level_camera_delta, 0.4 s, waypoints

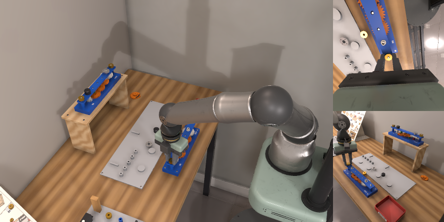R 3 961 790, 0 100 0, 81 0 -59, 20. Camera 1025, -1 67 74, 100 2 0

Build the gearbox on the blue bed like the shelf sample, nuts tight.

R500500500500497500480
